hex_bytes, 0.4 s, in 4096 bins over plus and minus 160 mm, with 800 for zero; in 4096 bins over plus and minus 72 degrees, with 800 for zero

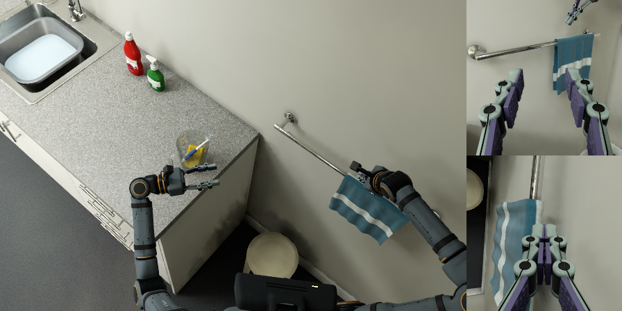R 464 1209 653, -6 82 56, 50 -46 73, 0. L -8 1246 666, 98 -9 18, 18 0 -98, 44. Camera 1505, 4 86 51, 100 -5 0

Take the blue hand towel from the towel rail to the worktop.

7E57DA8558057F581EB2480080080080080080094E
